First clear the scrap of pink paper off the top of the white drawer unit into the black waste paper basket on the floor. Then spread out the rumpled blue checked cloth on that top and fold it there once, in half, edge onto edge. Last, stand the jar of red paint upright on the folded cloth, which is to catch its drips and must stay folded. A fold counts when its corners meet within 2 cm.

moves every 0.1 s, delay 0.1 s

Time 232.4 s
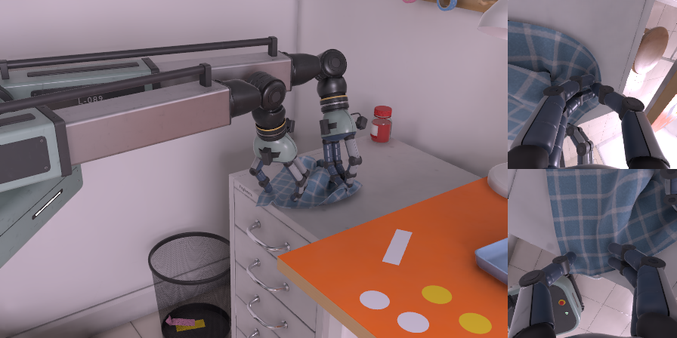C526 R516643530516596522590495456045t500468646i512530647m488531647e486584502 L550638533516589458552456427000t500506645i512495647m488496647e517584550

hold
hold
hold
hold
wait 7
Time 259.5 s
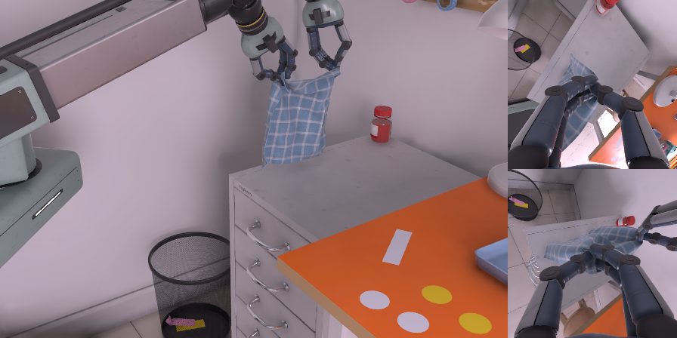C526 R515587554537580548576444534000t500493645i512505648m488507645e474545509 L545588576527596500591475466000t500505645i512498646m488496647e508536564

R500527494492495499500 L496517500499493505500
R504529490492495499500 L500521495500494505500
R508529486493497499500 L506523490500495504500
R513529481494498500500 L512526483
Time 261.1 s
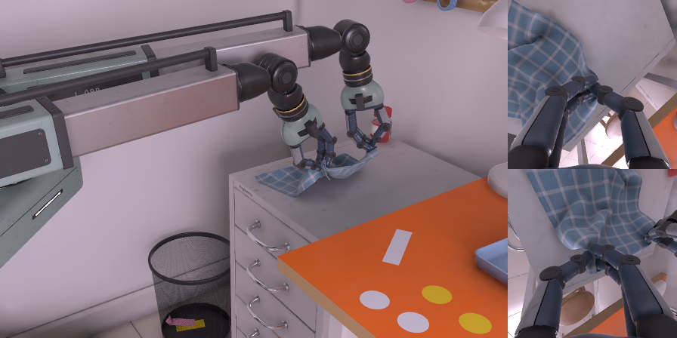C526 R536628528540587530572450548000t500493645i512505648m488507645e490574496 L566626550527596505593476474000t500504645i512498646m488496647e525568540

R518534476498501497500 L520537474502500495500
R516530479498501497500 L518533476501500495500
R514526482498501497500 L515528480501500495500
R511521485499501497500 L512523484501500496500
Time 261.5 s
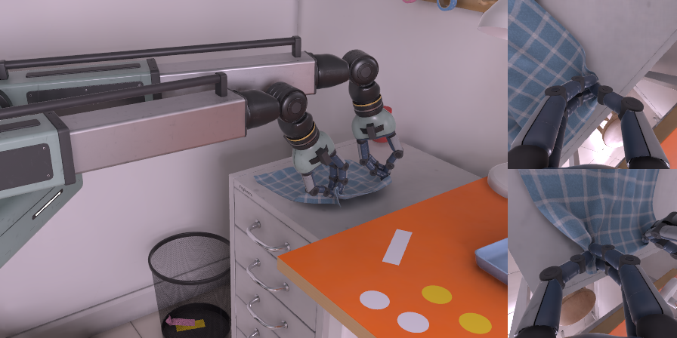C526 R542639520543586528571449549000t500493645i512505648m488507645e494584491 L572638542531595507592472473000t500504645i512498646m488496647e529579532

R508515489 L509517487501500496500
R506511491 L506512491
R504506494500500499500 L504507494500500498500
L502504496
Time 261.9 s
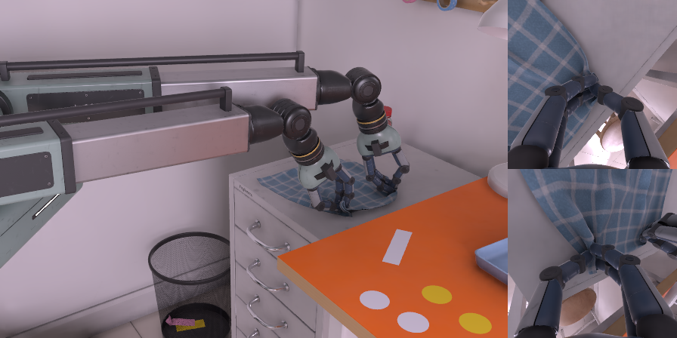C526 R545644517545585527570448549000t500493645i512505648m488507645e496590488 L576644538535593508591468473000t500504645i512498646m488496647e530586528

R501501498
R500500499
hold
hold
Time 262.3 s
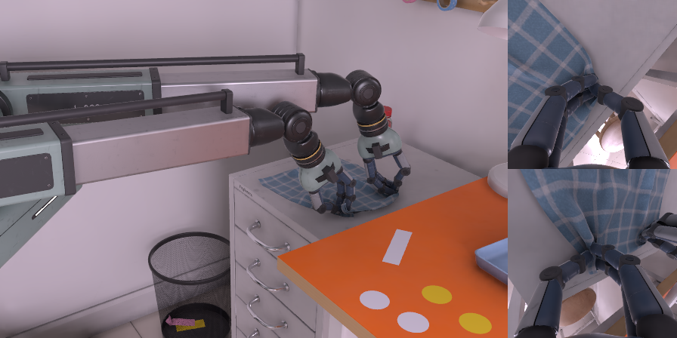C526 R545645516545585527570447549000t500493645i512505648m488507645e496591487 L576645538536593508591468473000t500504645i512498646m488496647e530587527

hold
hold
R500500500
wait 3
Rt500513494i500485493m500494498
Rt500516492i500483492m500492497
R501500498t500518491i500481491m500490496
R503500497t500520489i500479490m500489495
R505500493t500522487i500478488m500487494
R507500491500500499500
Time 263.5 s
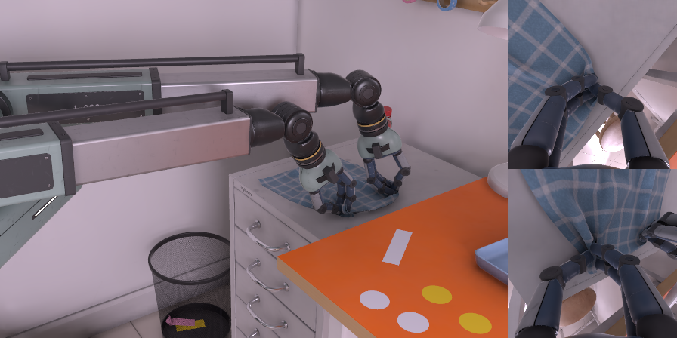C526 R546645516545585527570447549000t500494645i512504648m488506645e497591487 L576645538536593508591468473000t500504645i512498646m488496647e530587527

R508500489i500478488
R508500490
R507500491
R505500493
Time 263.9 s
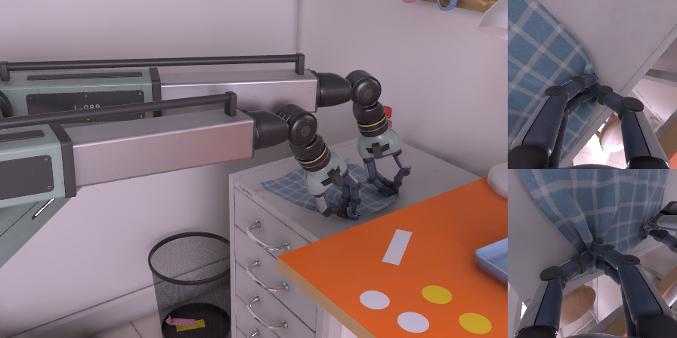C526 R548645513546585527569447549000t500494645i512504648m488506645e498591485 L576645538536593508591468473000t500504645i512498646m488496647e530587527

hold
hold
hold
hold
hold
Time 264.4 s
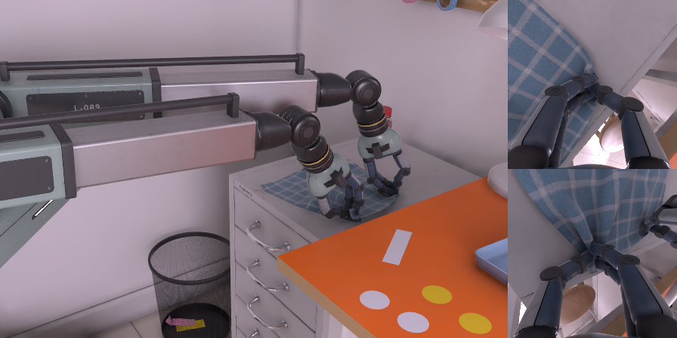C526 R549645512546585527569447549000t500494645i512504648m488506645e499591483 L576645538536593508591468473000t500504645i512498646m488496647e530587527

hold
R500500499 L501499499t500479488i500516491
Rt500511493i500489493m500496497 L502498499t500490493i500506495m500508495
R498499498t500491499i500510498m500512501 L503497499t500511500i500486500m500488500
R497498496t500479501i500525499m500521502 L504497498500500499500t500524501i500472501m500476500
R496497496t500475501i500525499m500524502 L504496498500500498500t500525502i500473501m500477500
R496497495t500472502i500521500m500517501 L504497498t500521501i500480501m500475500
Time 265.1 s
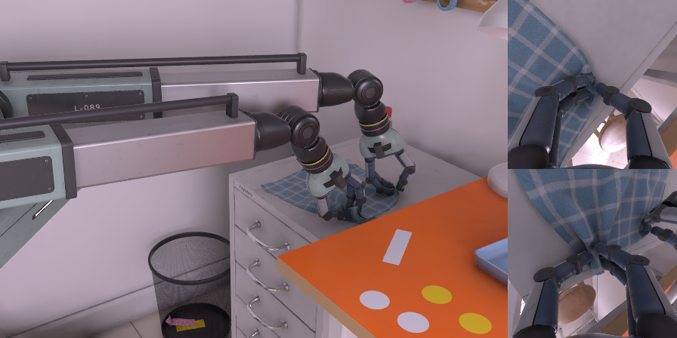C526 R548644511546585527569447549014t500487643i512517647m488519646e498591483 L577644537536593508591467473017t500518645i512483647m488485646e531587527

R496499496t500474501i500510499 L503498499501500498500t500510500i500489500m500479500
R497501496t500475502i500504500m500503500 L504499499t500504500i500492500m500481500
R497502496t500477502 L503499499i500494500m500485501
R496502495t500478503 L503499499500500499500m500487501
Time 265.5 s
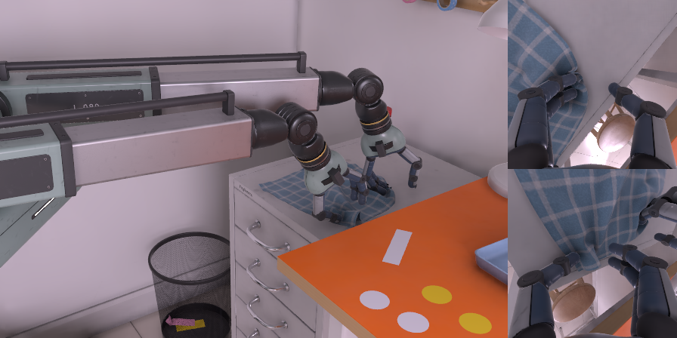C526 R547642510546584527569447549042t500472642i512531646m488531647e497590482 L578643537538592508590466473047t500532646i512468646m488469644e531586527

R496503495 L502499499500500499500m500489502
R496503495t500480503 L501498500i500502500m500491502
R496503495t500481503 L501497500m500493502
R496503495t500482503 L500496500m500494502
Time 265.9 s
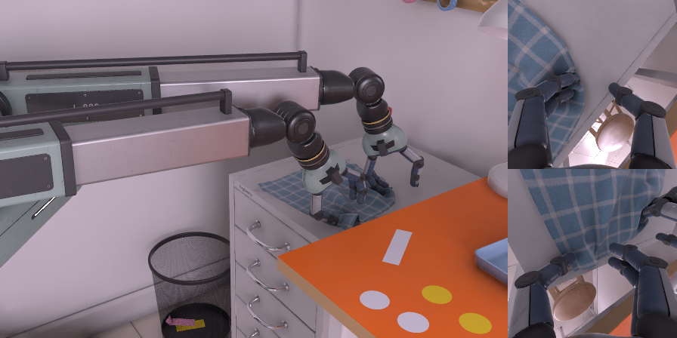C526 R546642509546585527569447549047t500467644i512532646m488531647e496589481 L579642536538592508590465473050t500532646i512467646m488464645e531585526

R496503495 L500495500m500496502
R496504496t500484503 L500494500i500501500m500499502
R496504496 L500493500m500502501
R497503497t500486502 L500492500m500506500
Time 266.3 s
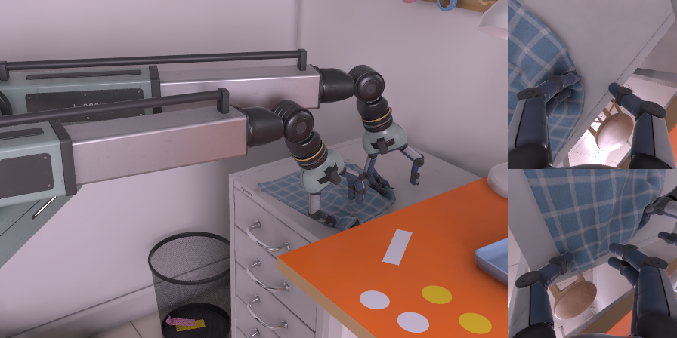C526 R545641508546585527569447549049t500465645i512532646m488531647e495588480 L579641537538592508590465473051t500532646i512468646m488460648e531585526

R498501498t500487502 L500491500m500508499
R499498499t500488501 L500490500
R499491499500499500500t500490501 L500485500501500499500
R498485500499498499500t500492500 L500481501501501499500
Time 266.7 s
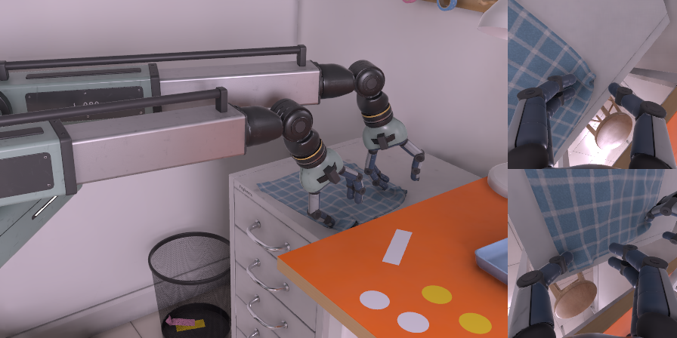C526 R545640507546585527570447549054t500460647i512532646m488531647e495587479 L579638537539592508589465473047t500532646i512469646m488468647e531582526

R497479501498494498500t500496500 L498478502502502500500
R495475503495489497500t500505499 L497477504503504501500
R493477505492483497500t500511499 L496481506505506502500
R491481506489477496500t500511499 L495486509507508503500
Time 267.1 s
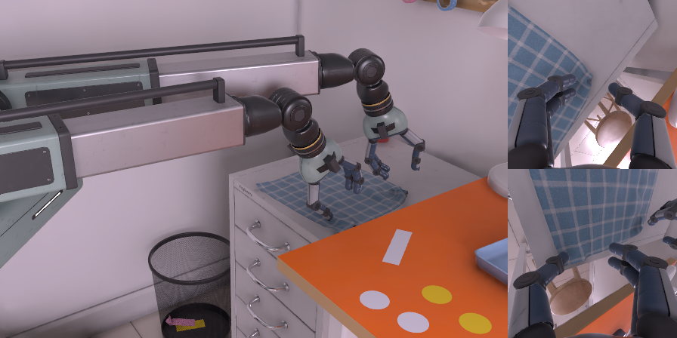C526 R544634508545585527565448555056t500458647i512532646m488531647e494583479 L578632538539592509589465470047t500532646i512469646m488468647e530577527

R489486507488472495500 L494491511508509503500
R488490508487469495500 L493495512509510504500
R487493508486468494500 L493497512509511504500
R488494509486467494500 L493497513510511505500
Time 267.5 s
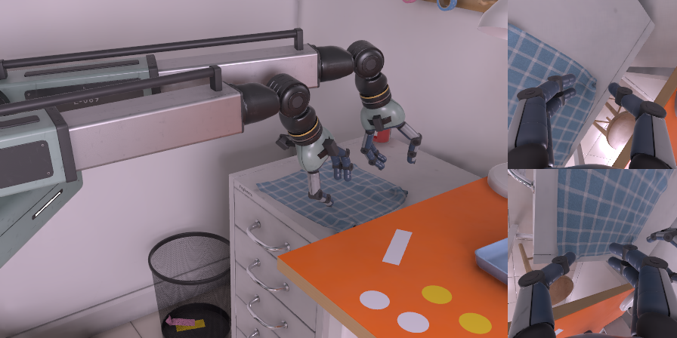C526 R540630510541586529542454578047t500467646i512532646m488531647e493578480 L576629541537592513586472458047t500532646i512469646m488468647e530574527

R487495509486466494500 L493497513509511505500
R488495509486466494500 L492497513509511506500
R487496508487466494500 L492497513509512506500
R487496508487466493500 L492497513509512506500
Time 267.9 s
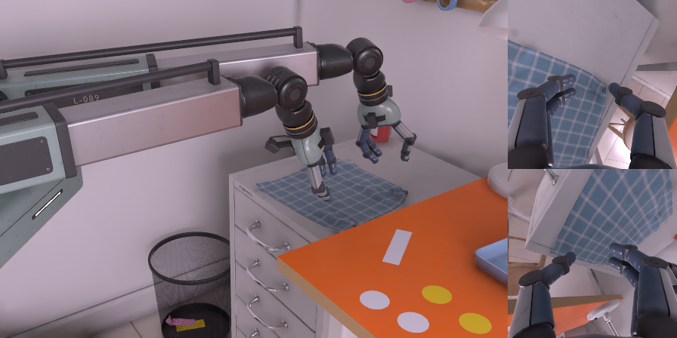C526 R536629513536588530508466594047t500467646i512532646m488531647e492576482 L574629545533593518582481445047t500532646i512469646m488468647e530574529

R487497509488465493500 L493497513509512506500
R487497509488465493500 L493497513509511506500
R487498509489466494500 L493498513509511506500
R488498508490467494500 L493498512508510505500
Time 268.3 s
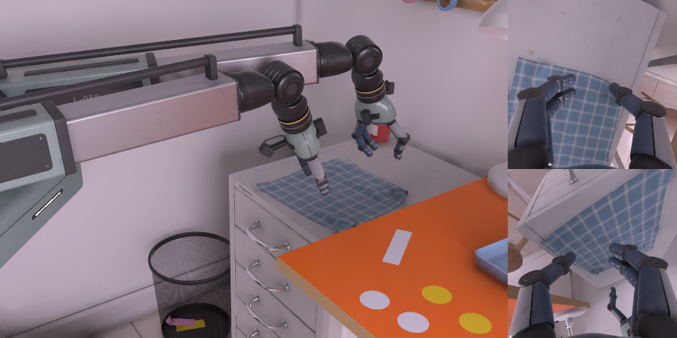C526 R532628516532590531470479593047t500467646i512532646m488531647e491575484 L572628550530593523575492434047t500532646i512469646m488468647e529573530

R489499507491471494500 L493499511507509505500
R491499506493475495500 L494499509506508504500
R493499504495481496500 L496499507505506504500
R495499503497487498500 L497499505504504503500
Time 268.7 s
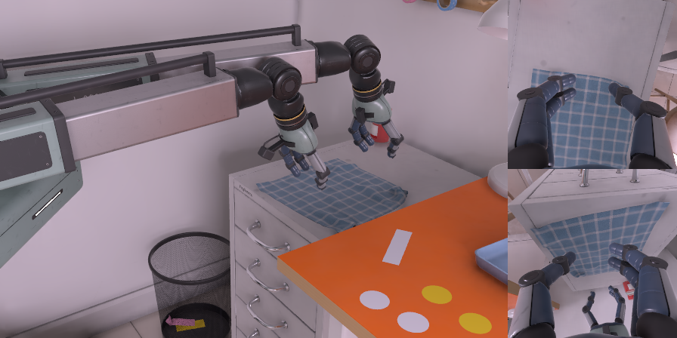C526 R529628518528591531441490580047t500467646i512532646m488531647e491574486 L570628554528592527568501427047t500532646i512469646m488468647e529573531

R497499501498492499500
hold
L499498500500501500500
hold
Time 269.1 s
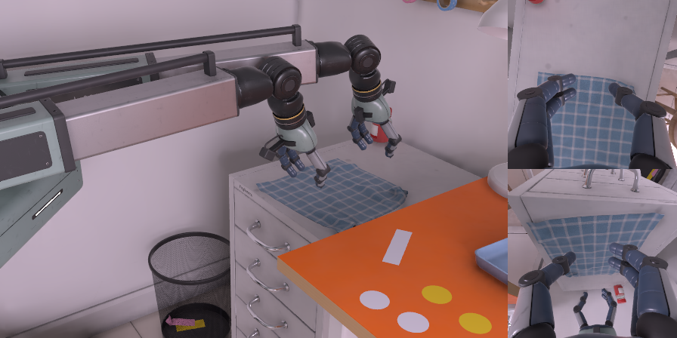C526 R528628519526591532434493575047t500467646i512532646m488531647e491574487 L569628555526592529566504425047t500532646i512469646m488468647e529573531

hold
L500499499
hold
R500503501500501500500 L499503498500502501500
R501508503 L498509498499504502500
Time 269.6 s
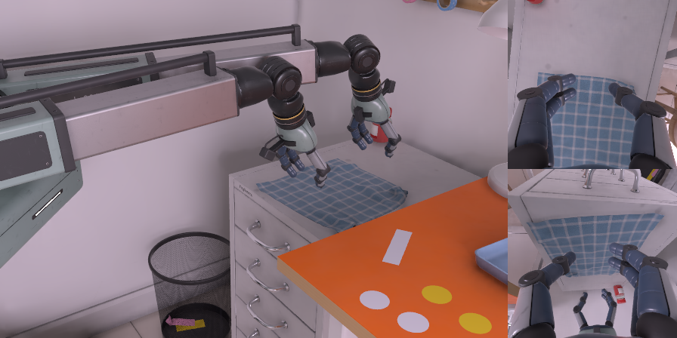C526 R528628519526591532434493575047t500467646i512532646m488531647e491574487 L569628555527592528565504425047t500532646i512469646m488468647e529573531

R502518507499502501500 L496518497498507504500
R503526509498502501500 L494527496497510505500
R503531510497503502500 L494532496497511505500
R502533508 L495533497498510504500
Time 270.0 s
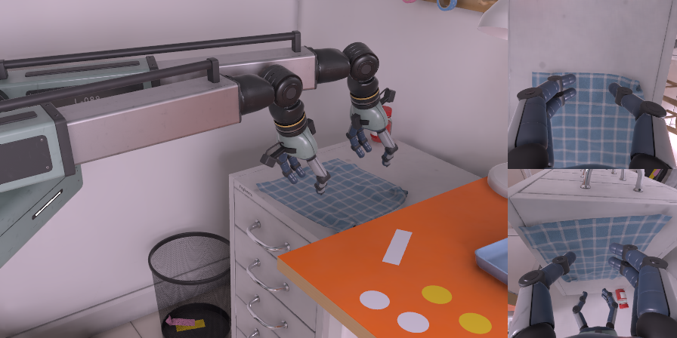C526 R529634521526592530436493576047t500467646i512532646m488531647e492578489 L568634554525594524559505420047t500532646i512469646m488468647e529577532

R501529505 L496529498
R501524502 L498523499499503501500
R500516500 L498516499
R500509500 L499509499
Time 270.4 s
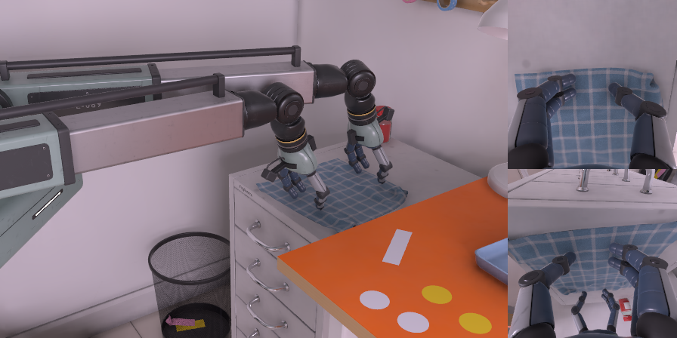C526 R529644523525593528437494577047t500467646i512532646m488531647e493587492 L567644553524595521553505416047t500532646i512469646m488468647e528586534

hold
R500502499i500499500 L500503499
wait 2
Rt500505500i500495500m500495500 Lt500495500i500505500m500505500
R500501499 L500502499501500501500
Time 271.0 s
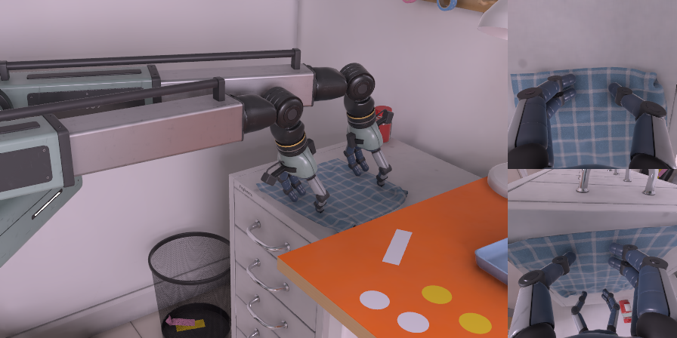C526 R529645523525593528437494577046t500467646i512532646m488531647e493587492 L567645553524595521553505415046t500532645i512469646m488468646e528586534

R500501500501500501500t500505500m500495500 Lt500495500i500505500
Rt500506500i500495500m500495500 Lt500495500i500505500m500505500
R501501499501500501500t500506500i500495500m500495500 Lt500495500i500505500m500505500
Ri500495500m500495500 L500503500501499501500t500495500i500505500m500505500
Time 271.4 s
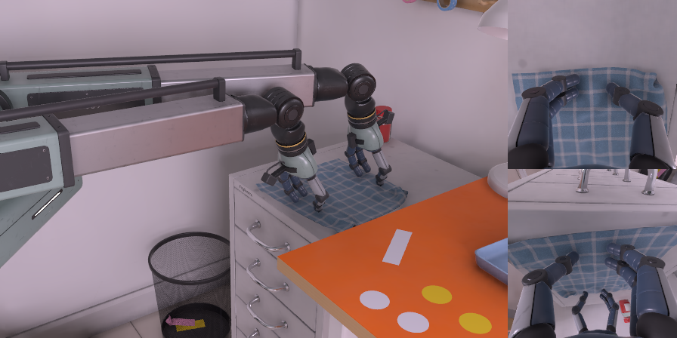C526 R529645523525593529437493577036t500473646i512528646m488525646e493587492 L567645553524595521553506415037t500528646i512475646m488472646e529586533

R500501500501499501500t500506500i500495500m500495500 Lt500495500i500505500m500505500
R500501500502499502500t500506500m500495500 L500503500502500501500t500495500i500505500m500505500
Rt500506500i500495500m500495500 L500503500502500501500t500495500i500505500m500505500
R501501499502500502500t500506500i500495500m500495500 L499503500502500501500t500495500i500505500m500505500
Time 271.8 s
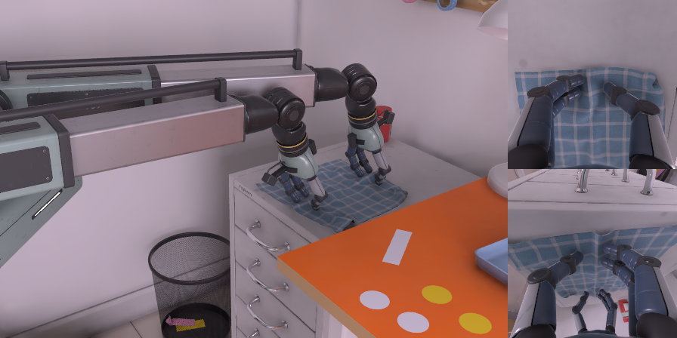C526 R529645523524592530436492577024t500479646i512523646m488519646e494587492 L567645553523595522553507416028t500524646i512481646m488476647e529586533

R500501499502500502500t500506500i500495500m500495500 L499503500503499502500t500495500i500505500m500505500
R500501499502500502500t500506500i500495500m500495500 Lt500495500i500505500m500505500
R500501500502499502500t500506500i500495500m500495500 Lt500495500i500505500m500505500
Rt500506500i500495500m500495500 L498503500502500501500t500495500i500505500m500505500
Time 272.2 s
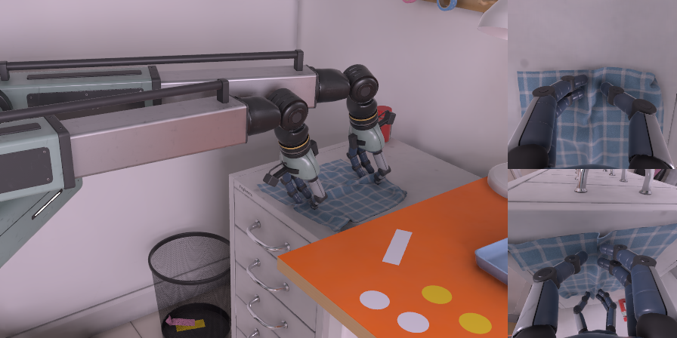C526 R530645523522592532437489577013t500486646i512518647m488514647e495587490 L567644553522594524554509416019t500520646i512486647m488481647e530586532

Rt500506500i500495500m500495500 Lt500495500i500505500m500505500
Rt500506500i500495500m500495500 Lt500495500i500505500m500505500
Rt500506500i500495500m500495500 Lt500495500i500505500m500505500
Rt500506500i500494500m500495500 L500503499t500495500i500505500m500505500
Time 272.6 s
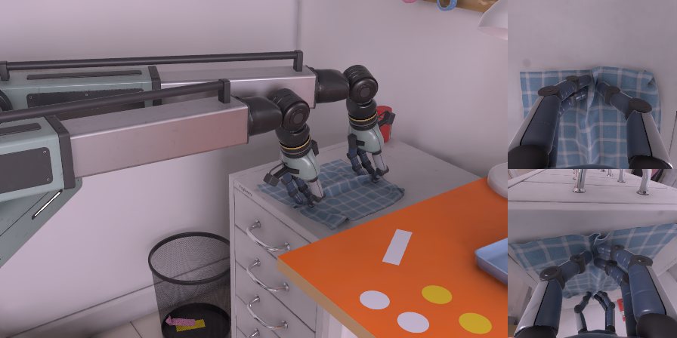C526 R529645523521592533436488576001t500493646i512515647m488508647e495587490 L567645553522594526553511416008t500514646i512492647m488486647e529586531

Rt500505500i500494500m500495500 Lt500495500i500505500m500505500
R501502499i500493500m500494500 Lt500495500i500505500m500505500
Ri500493499 Lt500495500i500505500m500501500
Ri500492499 Lt500494500
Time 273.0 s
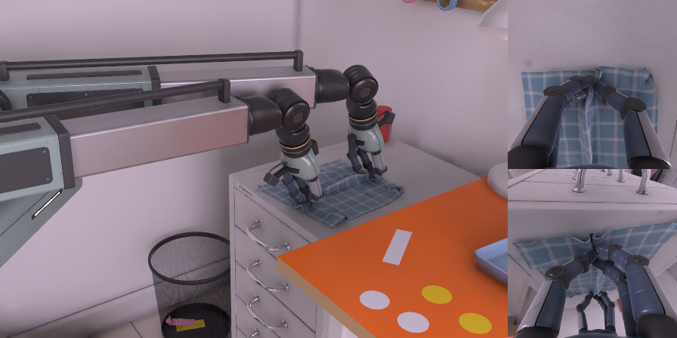C526 R529644523521592533436487576000t500497647i512512648m488505648e495587490 L567644553521594526553511416000t500509646i512496648m488487647e530586531

Ri500491499 Lt500493499
R501502499 L501503499t500496498
R501500499i500491499 L501500499t500489494i500511495m500510497
R501496499i500491498 L501495500t500481489i500518491m500516494
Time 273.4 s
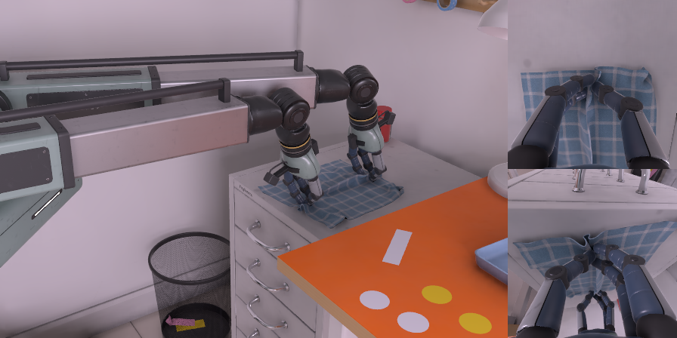C526 R529644523521592533436487576000t500496647i512509648m488504648e495587490 L567644553521594526553511416000t500507647i512495649m488486647e530586531

R501488499t500507497i500493497m500493497 L502487499t500475485i500523487m500521491
R501481499501500499500t500515492i500488494m500486494 L502479500t500477486i500522488m500515493
R500478500t500522486i500484491m500480490 L501478500t500482490i500518491m500510495
R499481499t500519489i500487493m500483491 L500482500501500499500t500488495i500513494m500506498
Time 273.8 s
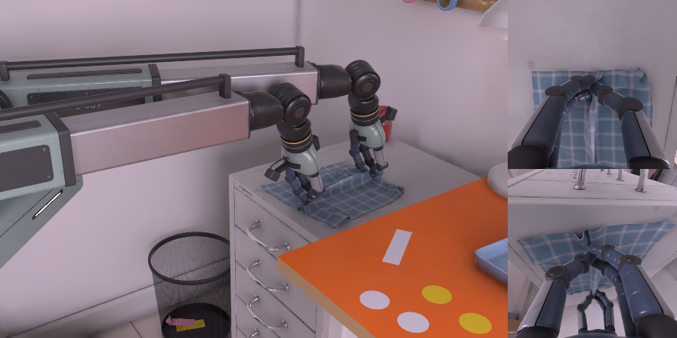C526 R530641523521592533436487576000t500498646i512504647m488503648e496585490 L567641553521594526553511416000t500505645i512496648m488492645e530584531

Rt500520488i500486492m500482490 L500489500t500489495i500512494m500505498
Rt500521487i500485492m500481490 L500493499
R500497500t500496500i500502500m500502499 L500496499
R500498500i500502501
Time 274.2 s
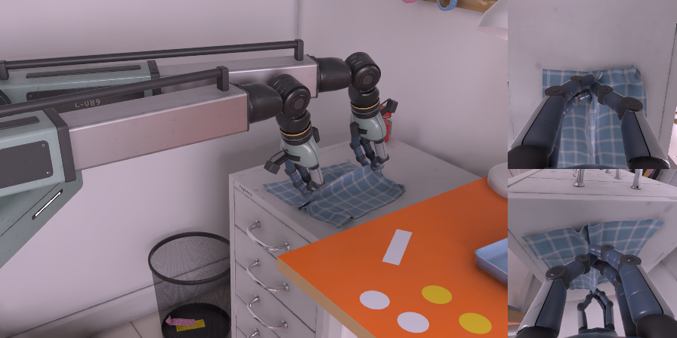C526 R530637523521592533436487576000t500499645i512502646m488502647e495581489 L568638553522594526553511416000t500505646i512496648m488492646e530581531

Rm500502499
Rt500502498i500497499m500498498
Rt500505498i500495498m500495498
Rt500502499i500498499m500498499
Rt500501500i500499500m500499500
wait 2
Rt500500499i500500499m500500499
Rt500499500i500501500
Rt500500499i500500499
Rt500502499i500499499m500498499
Ri500499500m500499500
Rt500494501i500506501m500506501
Rt500483501i500515501m500515501
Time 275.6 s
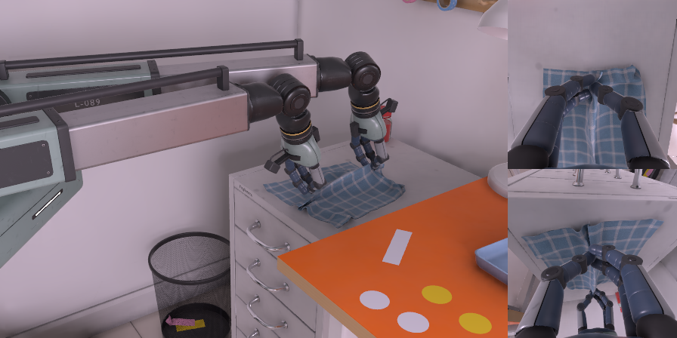C526 R530637523521592533436487576000t500496644i512504646m488504646e495581490 L567638553522594526553511416000t500505646i512496648m488492646e530580531

Rt500479501i500520500m500520500
Rt500481500i500519500m500519500
Rt500489500
hold
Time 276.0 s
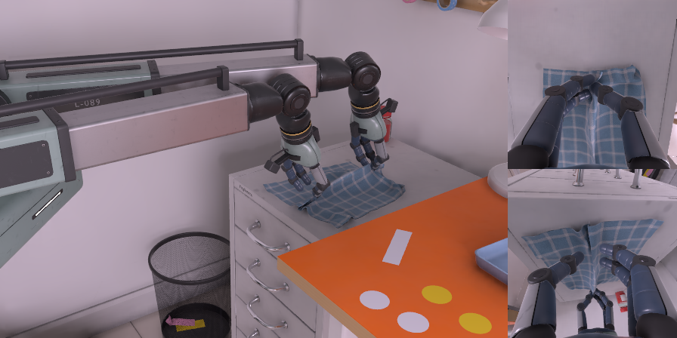C526 R530637523521592533436487576026t500477645i512521646m488521646e495581490 L567638553522594526553511416000t500505646i512496648m488492646e530580531

hold
hold
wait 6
R499500499499500500500
R499503500498501499500
